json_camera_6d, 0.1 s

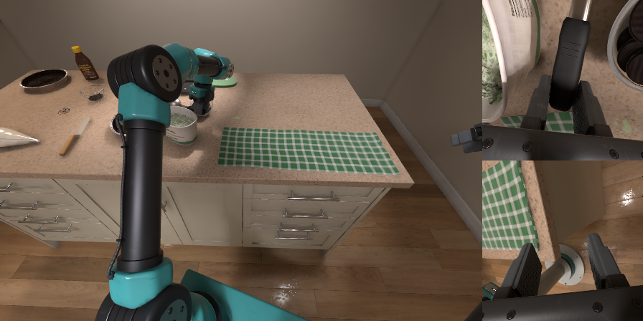R 716 -55 666, -37 26 89, 90 32 28, 55. L -168 -213 868, -18 78 60, 53 -44 73, 28. Camera 1500, 0 -67 -74
{"right": {"position": [0.716, -0.055, 0.666], "rotation": [0.214, -0.910, 0.354, 0.903, 0.322, 0.283], "gripper": 0.055}, "left": {"position": [-0.168, -0.213, 0.868], "rotation": [-0.831, -0.445, 0.333, 0.526, -0.435, 0.731], "gripper": 0.028}}

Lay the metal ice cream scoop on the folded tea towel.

{"right": {"position": [0.716, -0.055, 0.666], "rotation": [0.214, -0.910, 0.354, 0.903, 0.322, 0.283], "gripper": 0.055}, "left": {"position": [-0.160, -0.210, 0.863], "rotation": [-0.830, -0.449, 0.331, 0.527, -0.435, 0.730], "gripper": 0.000}}
